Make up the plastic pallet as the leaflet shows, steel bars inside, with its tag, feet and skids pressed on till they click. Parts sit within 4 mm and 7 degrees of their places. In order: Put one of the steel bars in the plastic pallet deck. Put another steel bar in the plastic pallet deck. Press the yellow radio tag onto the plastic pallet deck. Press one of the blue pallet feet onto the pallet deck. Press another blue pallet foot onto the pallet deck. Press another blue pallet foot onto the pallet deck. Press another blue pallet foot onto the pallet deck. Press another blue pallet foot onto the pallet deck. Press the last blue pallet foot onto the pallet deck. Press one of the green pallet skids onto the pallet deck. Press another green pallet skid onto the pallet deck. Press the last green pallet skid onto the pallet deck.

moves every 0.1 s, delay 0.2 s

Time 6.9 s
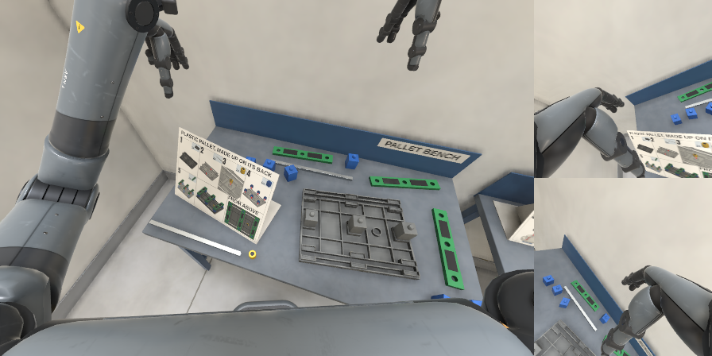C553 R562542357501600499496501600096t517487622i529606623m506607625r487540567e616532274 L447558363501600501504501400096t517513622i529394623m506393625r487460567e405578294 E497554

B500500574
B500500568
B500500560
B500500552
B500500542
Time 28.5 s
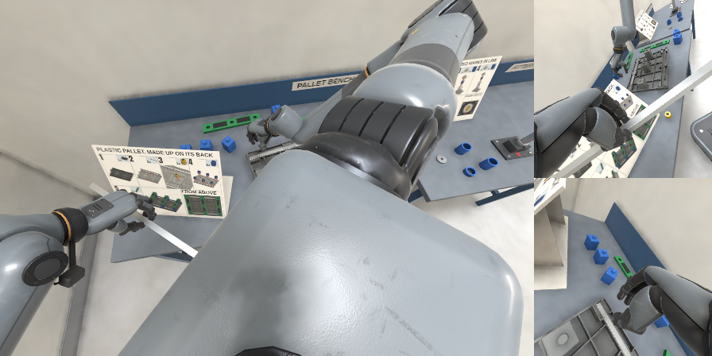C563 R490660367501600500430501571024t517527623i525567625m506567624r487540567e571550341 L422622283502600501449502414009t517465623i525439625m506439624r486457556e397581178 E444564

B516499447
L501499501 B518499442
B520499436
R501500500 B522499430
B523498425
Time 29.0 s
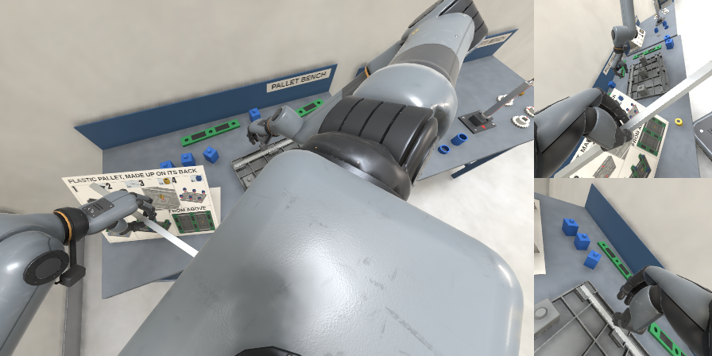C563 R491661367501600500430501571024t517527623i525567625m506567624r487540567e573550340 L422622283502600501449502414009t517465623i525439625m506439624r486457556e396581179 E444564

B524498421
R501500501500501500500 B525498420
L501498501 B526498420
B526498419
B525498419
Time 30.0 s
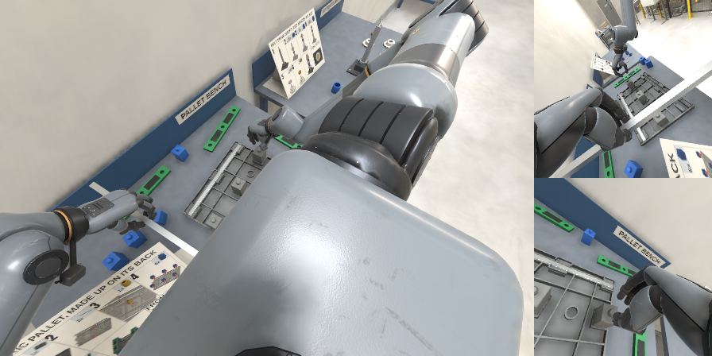C563 R491661367501600500431501572024t517527623i525567625m506567624r487540567e573550340 L423622283502600501448502414009t517465623i525439625m506439624r486457556e396581179 E444564

B516499450
R500499499 B514499457
L500499498 B511499464
B508499473
R500500499 B505499483
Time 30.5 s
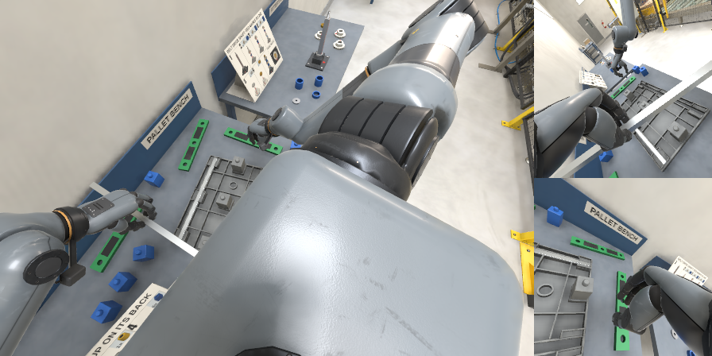C563 R491661367501600500431501572024t517527623i525567625m506567624r487540567e572550340 L423622283502600501448502414009t517465623i525439625m506439624r486457556e398581177 E444564

R499499499500499500500 B502499492
B500499493
L500499498 B500499483
R501500499 B500499467
R502501500 L501499501 B500499453
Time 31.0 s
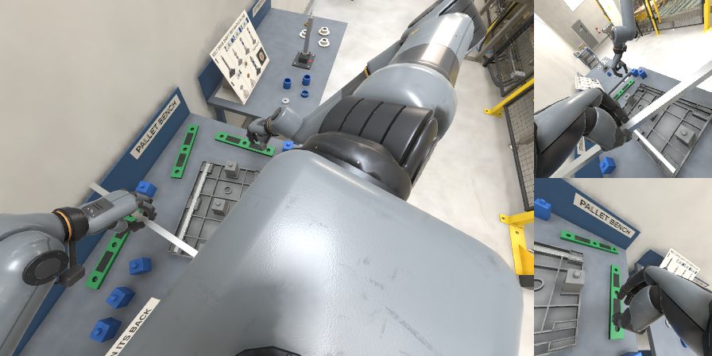C563 R491660367501600500430501571024t517527623i525567625m506567624r487540567e572550340 L422622283502600501448502414009t517465623i525439625m506439624r486457556e398581177 E444564

R503501501 L502499503 B500499442
B500499434
B500499429
B499499427
B499499426
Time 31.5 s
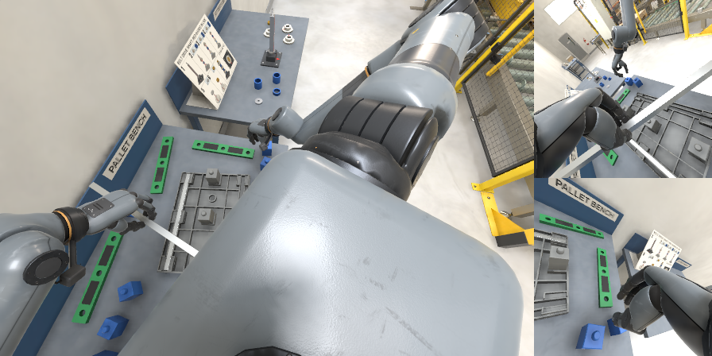C563 R491661367501600500430501571024t517527623i525567625m506567624r487540567e574549339 L422622283502600501449502414009t517465623i525439625m506439624r486457556e397581179 E444564

B500499428
R501500500 L501499500 B500499433
B499499442
B499499452
R499499499 B499499464
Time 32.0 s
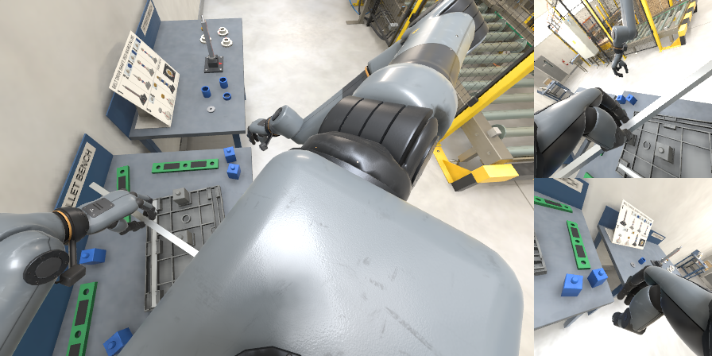C563 R491661367501600500430501571024t517527623i525567625m506567624r487540567e571549340 L423622283502600501448502414009t517465623i525439625m506439624r486457556e399581176 E444564

L499499498 B499499478
R498499499 L499499498
L498499498
hold
hold
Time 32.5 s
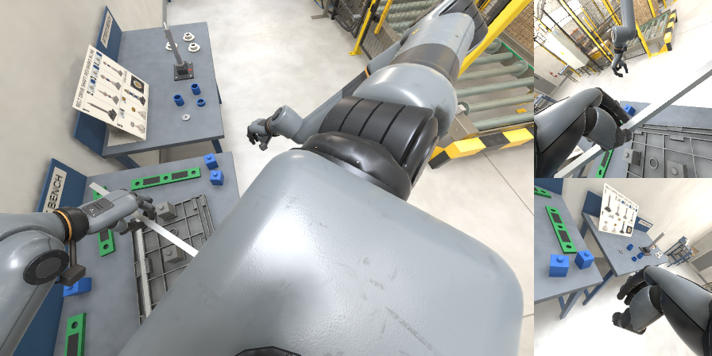C563 R490661367501600500430501571024t517527623i525567625m506567624r487540567e570550341 L422622283502600501448502414009t517465623i525439625m506439624r486457556e398581176 E444564

L501499500
hold
hold
hold
hold
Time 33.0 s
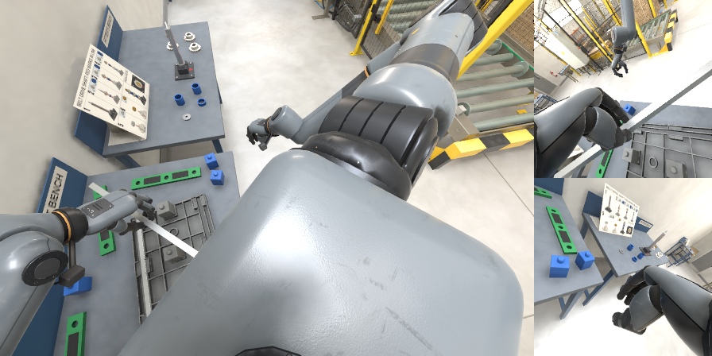C563 R491661367501600500430501571024t517527623i525567625m506567624r487540567e571550341 L422622283502600501449502414009t517465623i525439625m506439624r486457556e398581176 E444564

E507500
E526501
E554502
E585504
E613505
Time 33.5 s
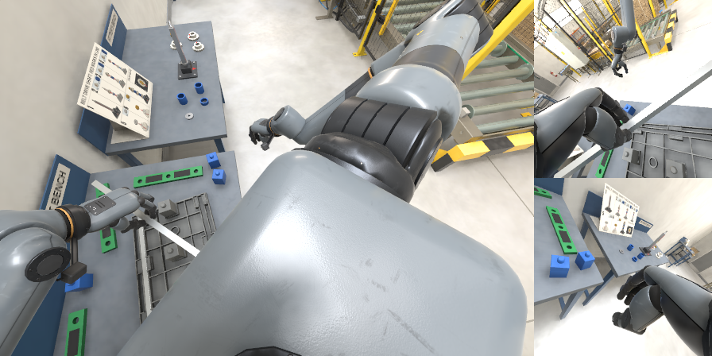C563 R503661367501600500437501578024t517527623i525567625m506567624r487540567e580550334 L427622290502600501441502419009t517465623i525439625m506439624r486457556e393581185 E449564

E636506
E653507
E661507
E661507
E652506
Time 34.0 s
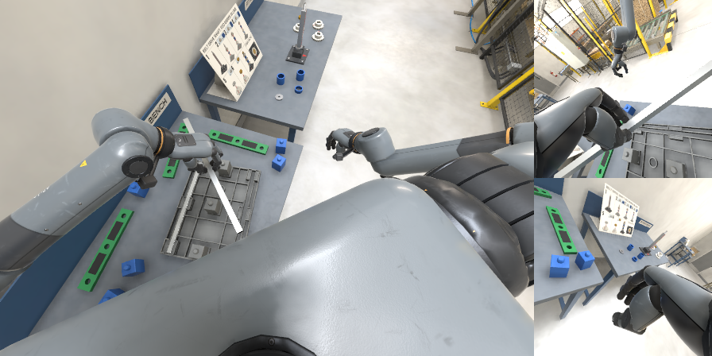C565 R579660339501600499495501600024t517527623i525567625m506567624r487540567e622549266 L472621321502600499405502470009t517465623i525439625m506439624r486457556e383581257 E486566

E635506
E612505
E583504
E550502
hold
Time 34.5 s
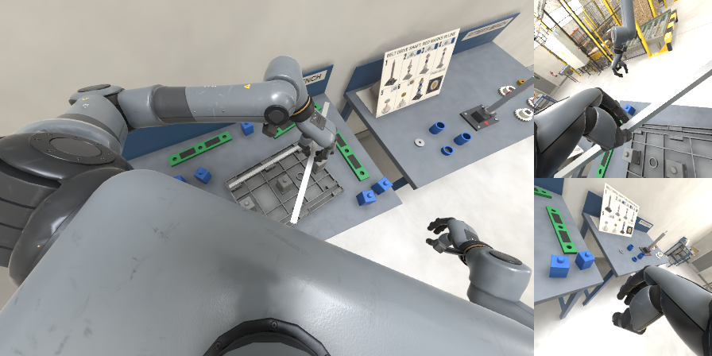C567 R627660256500600499565501576024t517527623i525567625m506567624r487540567e608549173 L537621316501600498410502543009t517465623i525439625m506439624r486457556e428580330 E529568

hold
hold
hold
hold
hold
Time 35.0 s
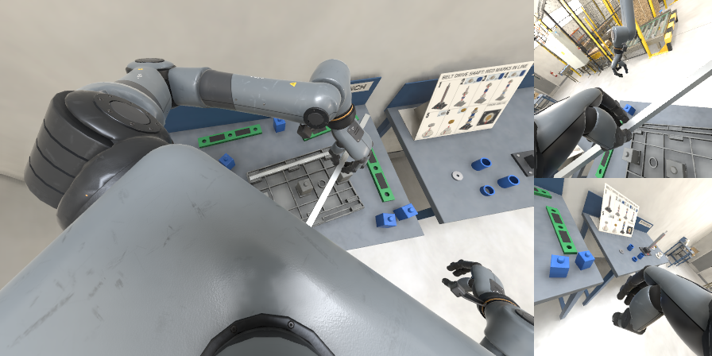C567 R628660239500600499574501568024t517527623i525567625m506567624r487540567e600549160 L547621311501600498416502554009t517465623i525439625m506439624r486457556e440580338 E536568

R492500500500499500500t500497500i500502500m500502500 L499505498500501500500
R482501501500497500500t500491500i501508500m500508500 L499513495500502500500
R472503501500495500500t500491500i501508500m500508500 L499521492500504500500
R465504501500493500500 L499527490500506500500
R457506503500490500500 L498535488500509500500
R451508504500487500500 L497541486500513500500
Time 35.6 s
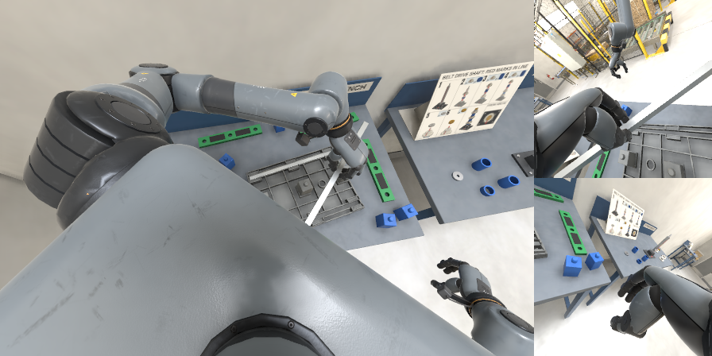C567 R617661240500600499569501573040t517519623i526575625m506575624r487540567e598550158 L547630308500600498419502559009t517465623i525439625m506439624r486457556e441584336 E536568

R448507503500485500500e494512495 L498544485500516500500
R446505503500483500500e495510496 L500545485500517500500
R448505503500482501500e494511496 L499545484500517500500
R450506502500482501500e494513497 L497545482500518499500
R451506503500481501500e495514499 L496545480500517499500
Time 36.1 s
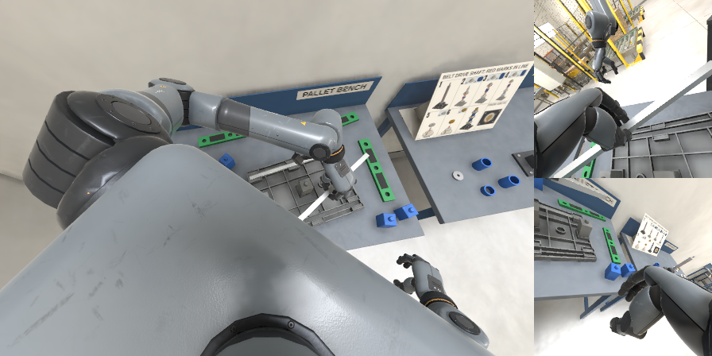C567 R589664242501600499545501589041t517518623i526576625m506576624r487540567e594557155 L546654300499600498440501580009t517465623i525439625m506439624r486457556e448590333 E536568

R452505504500481500500e496516501 L496544481500515500500
R454506504500481500500e497517503 L496540485500513500500
R456507504500481501500e499517505 L497536490500510500500
R458506504500481501500e500516506 L499529495500507500500
R459505502500482501500e501515507 L499523498500504500500
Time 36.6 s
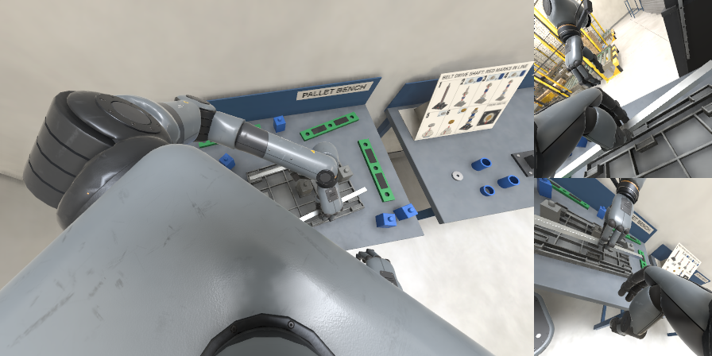C567 R564668244502600499511501599041t517518623i526576625m506576624r487540567e592566156 L544678291499600498463502593009t517465623i525439625m506439624r486457556e457597327 E536568

R459504502500482501500e502515509 L500516499
R458504502500481501500e502517512 L500509500
R459504502500481500500e503518514 L500504500
R459504502500481500500e504519517 L499503500
R459504503500481501500e504521520 L500501500500501500500
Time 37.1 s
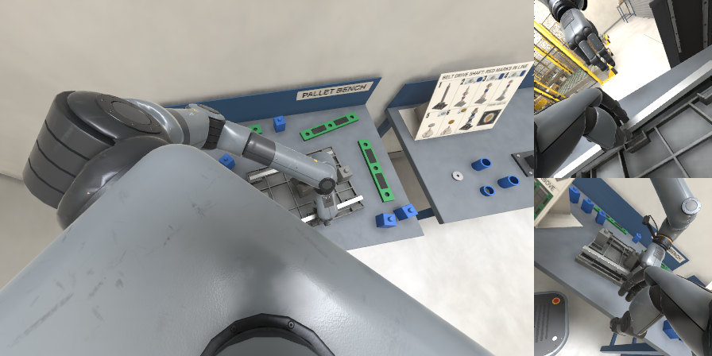C567 R541670246502600500476501597041t517518623i526576625m506576624r487540567e593576162 L544686290499600498467502594009t517465623i525439625m506439624r486457556e460600325 E536568

R460505503500481501500e504522523
R460505503500482500500e503523527
R459504502499482500500e501523530
R456503502499481501500e499525533
R452503503500481501500e496527536
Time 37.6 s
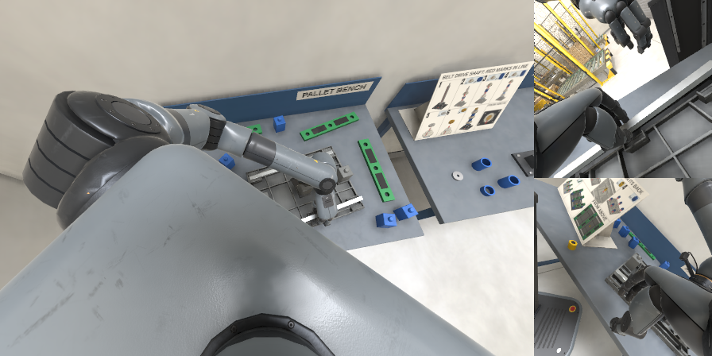C567 R519673248502600500444501583041t517518623i526576625m506576624r487540567e594588175 L544687290499600498467502595009t517465623i525439625m506439624r486457556e460600324 E536568

R451502504500482500500
R450502504500482500500
R448502504499481501500
R447502504499482501500
R447503503500484500500
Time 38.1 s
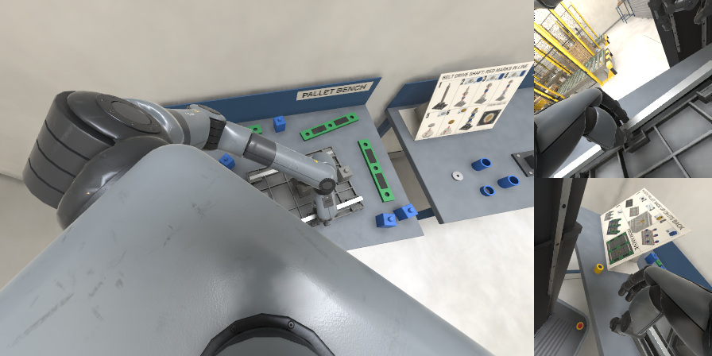C567 R492675250502600501418501558041t517518623i526576625m506576624r487540567e588603197 L544687290499600498467502595009t517465623i525439625m506439624r486457556e461600324 E536568

R447505503500486500500
R451507503500488501500e467516537
R459508502500490501500
R470510503500493501500
R480512502500496501500
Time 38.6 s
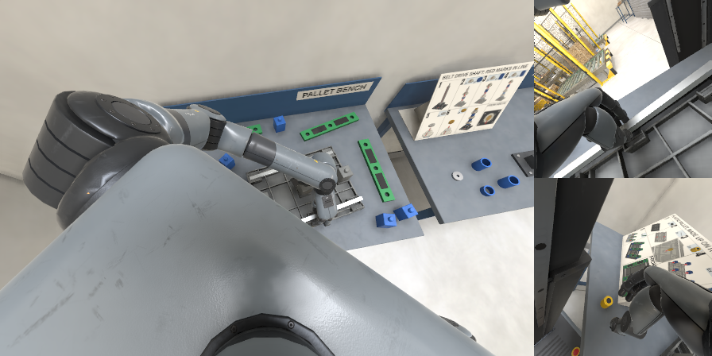C567 R464679252502600501406501534041t517518623i526576625m506576624r487540567e572613217 L544686290499600498467502595009t517465623i525439625m506439624r486457556e461600324 E536568

R490513501
R497511501
R500506501500500500500
Li499517493m500512494
R500500500
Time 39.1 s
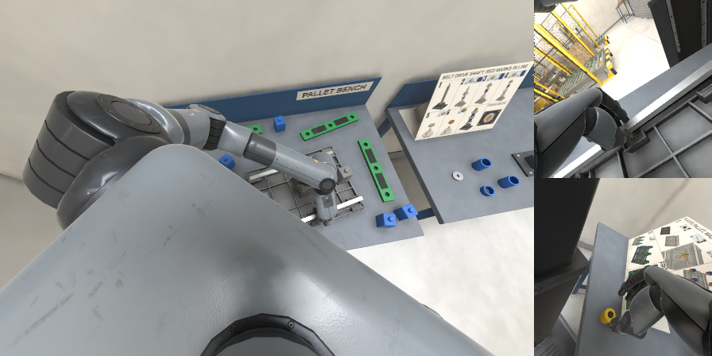C567 R460684253501600501405501531041t517518623i526576625m506576624r487540567e566615220 L544686290499600498467502595009t517465623i525439625m506439624r486457556e461600325 E536568

hold
hold
L501500500501500499500
L501500500501501498500
L501500500500501498500
L501500500500501498500
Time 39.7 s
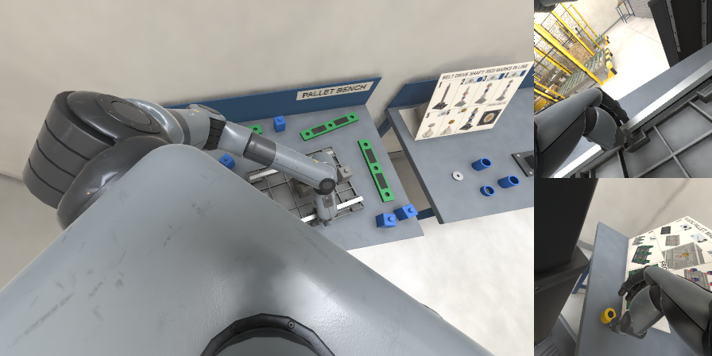C567 R460684252501600501405501531041t517518623i526576625m506576624r487540567e566615220 L544687291500600499468501595009t517465623i525439625m506439624r486457556e460600324 E536568

L501500500
L501500500
L500501500
L500502500
L500504500
